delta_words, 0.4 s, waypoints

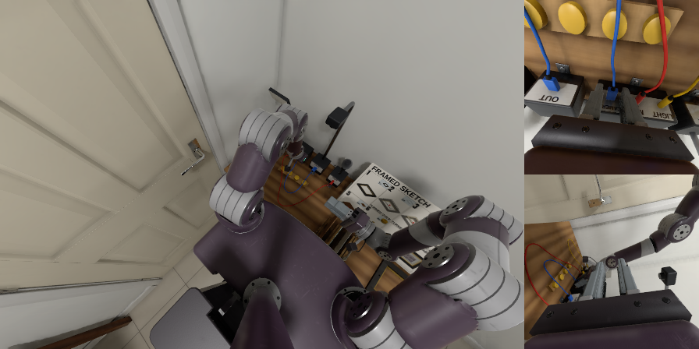R 244 661 215, -73 1 68, 0 -100 0, 24. L 196 879 533, 28 91 31, -73 0 68, 32. Base. Camera 932, 0 90 44, 100 0 0

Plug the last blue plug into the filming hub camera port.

R right 0 L left 2 up 5 near 2 B500500500
